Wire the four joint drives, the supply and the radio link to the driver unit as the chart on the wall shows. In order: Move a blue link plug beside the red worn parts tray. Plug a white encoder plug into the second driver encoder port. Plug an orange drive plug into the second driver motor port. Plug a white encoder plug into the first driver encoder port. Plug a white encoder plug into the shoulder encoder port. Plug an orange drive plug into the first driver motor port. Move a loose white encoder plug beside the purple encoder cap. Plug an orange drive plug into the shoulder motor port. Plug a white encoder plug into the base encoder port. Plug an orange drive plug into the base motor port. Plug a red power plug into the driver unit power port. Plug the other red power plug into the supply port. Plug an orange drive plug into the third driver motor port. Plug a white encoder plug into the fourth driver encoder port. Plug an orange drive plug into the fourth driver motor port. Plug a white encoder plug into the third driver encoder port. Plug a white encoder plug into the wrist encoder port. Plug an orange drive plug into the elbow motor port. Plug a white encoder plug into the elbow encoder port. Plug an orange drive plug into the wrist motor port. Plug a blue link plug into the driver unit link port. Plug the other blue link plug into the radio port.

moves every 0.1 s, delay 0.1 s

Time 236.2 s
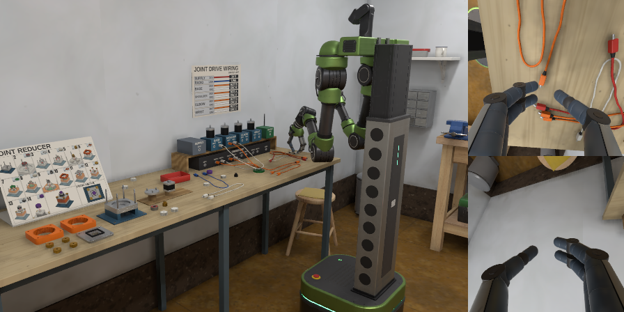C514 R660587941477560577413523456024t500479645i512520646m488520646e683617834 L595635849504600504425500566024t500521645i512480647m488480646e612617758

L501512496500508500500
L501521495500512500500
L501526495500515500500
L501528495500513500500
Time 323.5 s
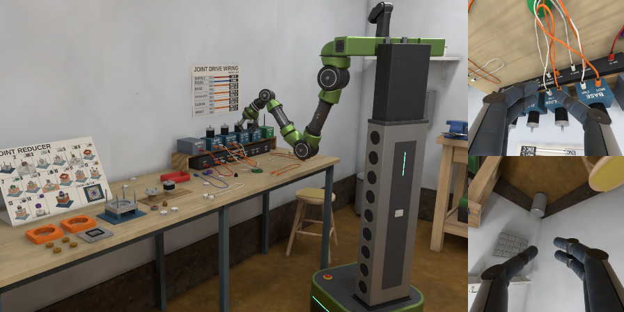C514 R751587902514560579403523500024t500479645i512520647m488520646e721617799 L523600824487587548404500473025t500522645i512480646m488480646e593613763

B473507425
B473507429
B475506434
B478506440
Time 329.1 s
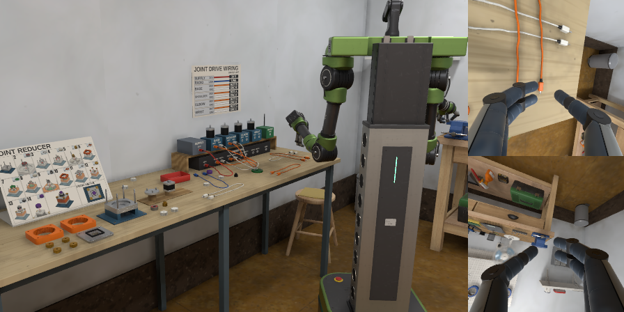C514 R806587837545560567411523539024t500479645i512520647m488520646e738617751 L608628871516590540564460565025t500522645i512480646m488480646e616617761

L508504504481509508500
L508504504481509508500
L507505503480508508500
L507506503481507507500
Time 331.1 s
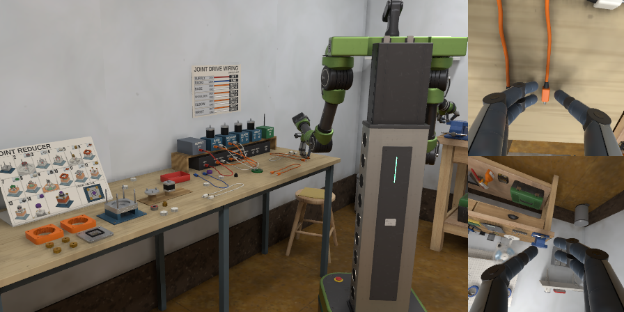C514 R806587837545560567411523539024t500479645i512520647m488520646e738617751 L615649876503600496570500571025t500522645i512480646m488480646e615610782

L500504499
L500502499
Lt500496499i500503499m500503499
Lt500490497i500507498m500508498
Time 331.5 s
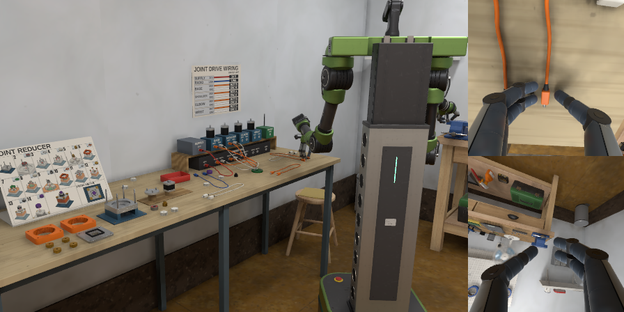C514 R806587837545560567411523539024t500479645i512520647m488520646e738617751 L615650876503600497570500571025t500521645i512480646m488480646e615610782

Lt500485494i500512496m500512496
Li500510497m500510497
Lt500506503i500498502m500496502
Lt500506504i500495503m500497502
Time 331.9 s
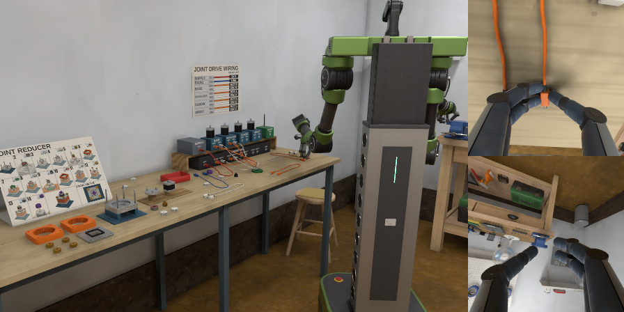C514 R806587837545560567411523539024t500479645i512520647m488520646e738617751 L615651876503600496570500571007t500511641i512487644m488487644e615611782

Lt500501502i500498502m500500501
Lt500495499i500502500m500504499
Lt500494498m500505498
Li500504499m500505499
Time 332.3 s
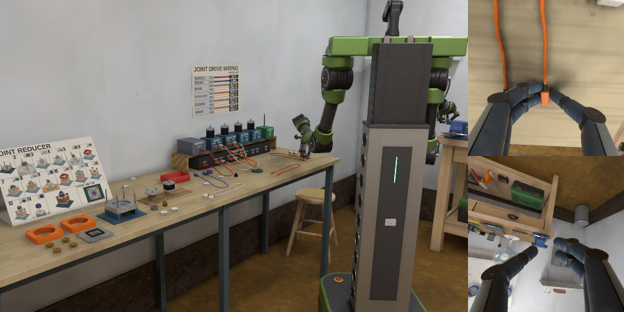C514 R806587837545560567411523539024t500479645i512520647m488520646e738617751 L615651876503600497570500571010t500513644i512486645m488486646e615610782

hold
hold
L500495499t500493497i500506498m500507497
L500489499t500490496i500508498m500509497
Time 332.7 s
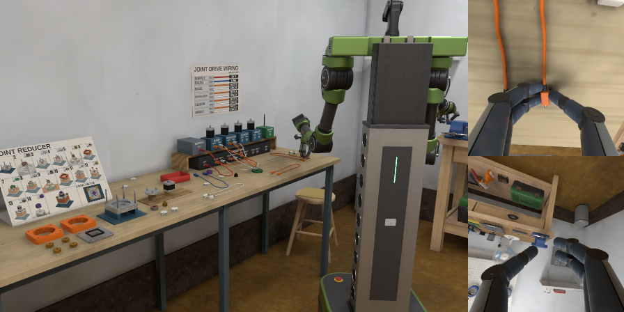C514 R806587837545560567411523539024t500479645i512520647m488520646e738617751 L615651876503600497570500571008t500512643i512487645m488487646e615610782

L500477500
L500469499501499499500t500490496m500509497
L499468499505496496500i500508497
L499474498509493493500t500490496m500510496
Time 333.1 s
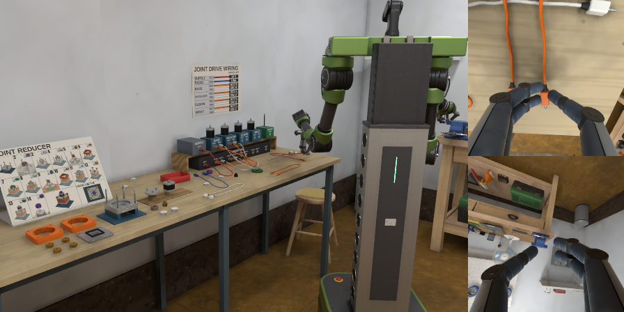C514 R806587837545560567411523539024t500479645i512520647m488520646e738617751 L615643876504600498570499572006t500511643i512487646m488487646e615610783

L498480497512490490500
L499482497513489488500
L499482497514488487500
L499482497514488487500
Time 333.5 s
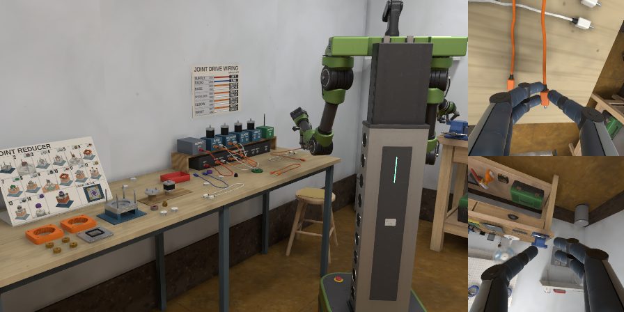C514 R806587837545560567411523539024t500479645i512520647m488520646e738617751 L615635876516598513559480578006t500511643i512487645m488487646e614612777

L499483496513488486500
L499483496513488486500
L499482496513488485500
L499482495512488485500
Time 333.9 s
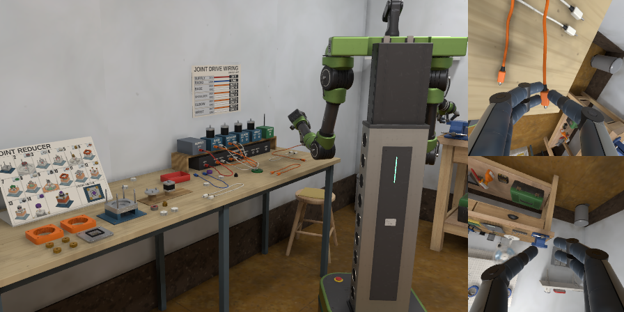C514 R806587837545560567411523539024t500479645i512520647m488520646e738617751 L615629876529590532541458581006t500511643i512487645m488487646e615615767

L499481494512488485500
L500481494512488485500
L501480494512488485500
L501480493512488484500
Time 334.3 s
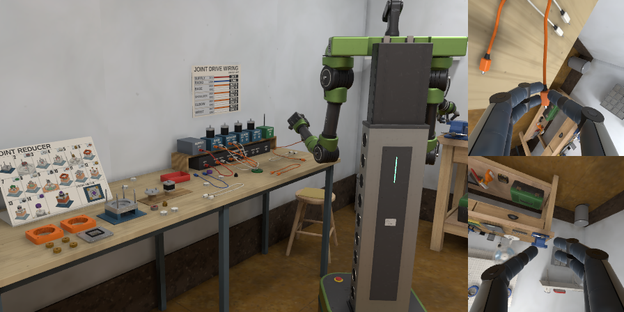C514 R806587837545560567411523539024t500479645i512520647m488520646e738617751 L615621874539577550519440578006t500511643i512487645m488487646e617617757

L501480493512488484500
L501480492511489484500
L501479492511489484500
L502479492511489483500
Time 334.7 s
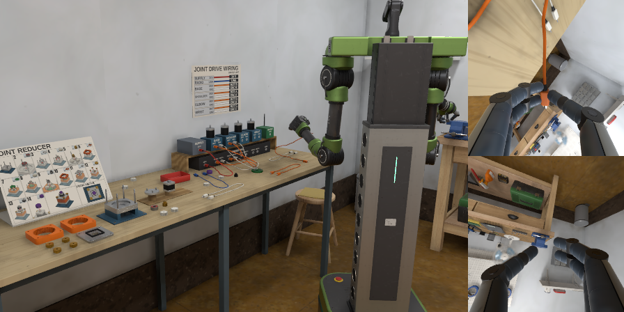C514 R806587837545560567411523539024t500479645i512520647m488520646e738617751 L616614872544561566495428569006t500511643i512487645m488487646e621618748

L502479492511489483500
L503478492510489483500
L503476491510489483500
L503475490510489483500
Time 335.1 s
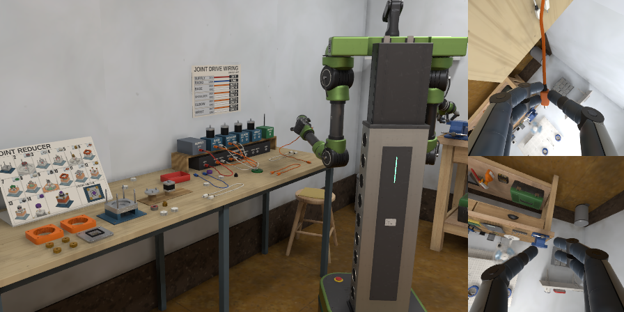C514 R806587837545560567411523539024t500479645i512520647m488520646e738617751 L616605870545542579470424558006t500511643i512487645m488487646e624618739

L503474490511488484500
L504472490510488486500
L503473490509489488500
L503473490509490491500
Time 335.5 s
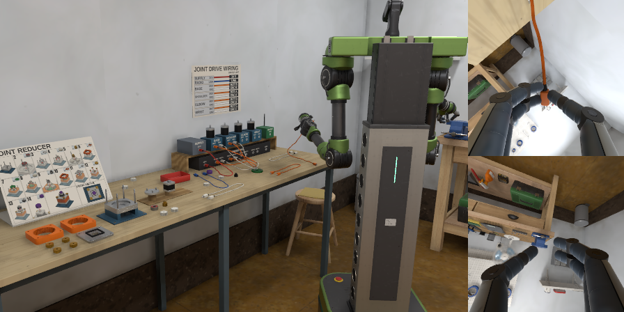C514 R806587837545560567411523539024t500479645i512520647m488520646e738617751 L617596867539523589448426542006t500511643i512487646m488487646e626617730

L503475491508490493500
L503474492507489494500
L503472491507489495500
L503469491507488496500
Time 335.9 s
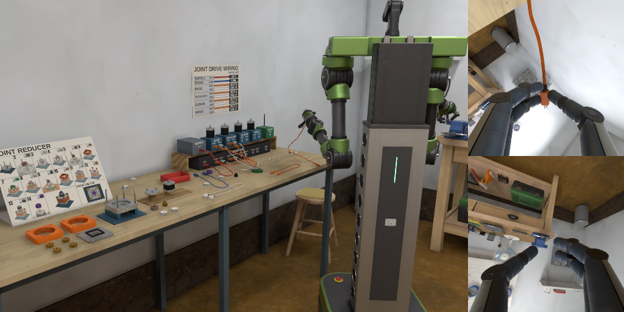C514 R806587837545560567411523539024t500479645i512520647m488520646e738617751 L618586864528511595437428527006t500511643i512487645m488487646e625616724

L504462489508486496500
L504454488509483495500
L504449488509481494500
L503447489508480493500
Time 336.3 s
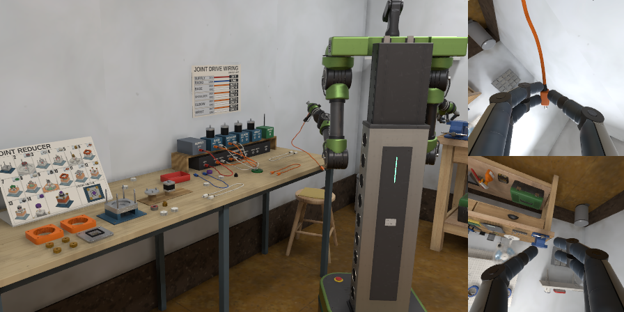C514 R806587837545560567411523539024t500479645i512520647m488520646e738617751 L619572861510500599429430508006t500511643i512487645m488487646e621616723

L501447490507480491500
L499446491507480490500
L498446493507481489500
L497445495506481489500
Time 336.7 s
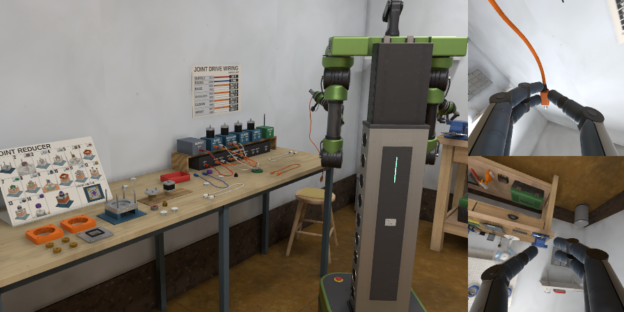C514 R806587837545560567411523539024t500479645i512520647m488520646e738617751 L619552857485492599423438483006t500511643i512487645m488487646e619618736

L496443498506482488500
L495441499505484487500
L494439500505487486500
L494438500505489486500
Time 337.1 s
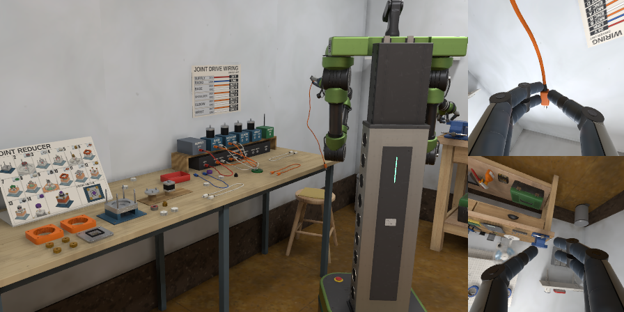C514 R806587837545560567411523539024t500479645i512520647m488520646e738617751 L617532857463490592421452462006t500511643i512487645m488487646e629616762

L496438503505491487500
L498441507504493488500
L501449514501495490500
L504459521497497492500
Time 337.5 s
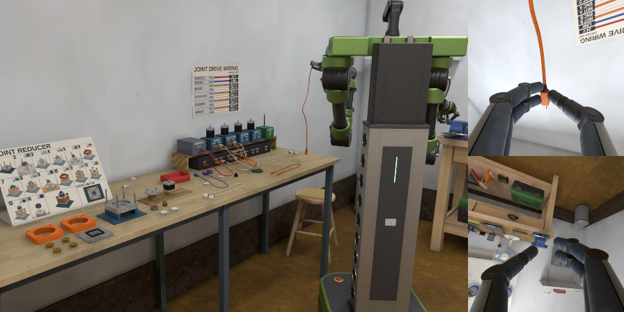C514 R807587837545560567411523539024t500479645i512520647m488520646e738617751 L616510859451492587419468452006t500511643i512487645m488487646e644603791

L506472524494499494500
L506482523493500495500
L504491517493500495500
L501496512493500495500
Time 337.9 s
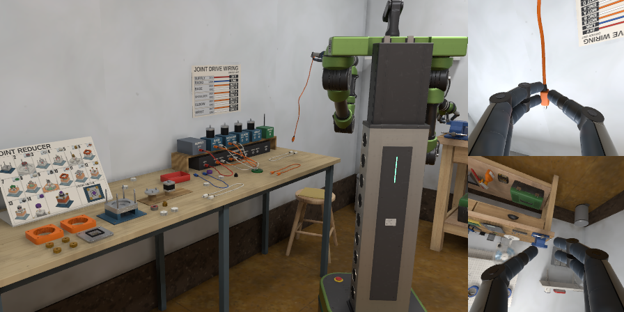C514 R807587837545560567411523539024t500479645i512520647m488520646e738617751 L618501868449503586417470452006t500511643i512487645m488487646e651588807

L501498512493500495500
L503498517493501495500
L507499523491501495500
L508499527491502496500
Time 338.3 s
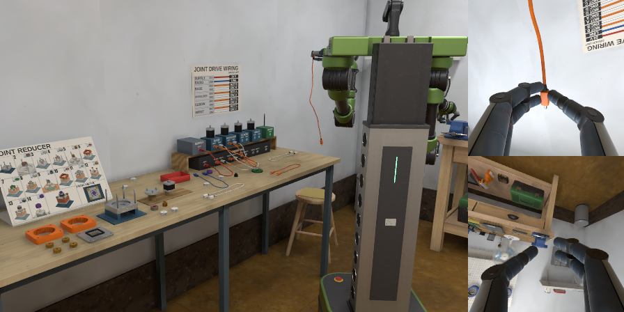C514 R806587837545560567411523539024t500479645i512520647m488520646e738617751 L620500874450514585415471455006t500511643i512487645m488487646e653581813

L507504524491502496500
L504510518492501495500
L501521511492500495500
L497530505491500495500
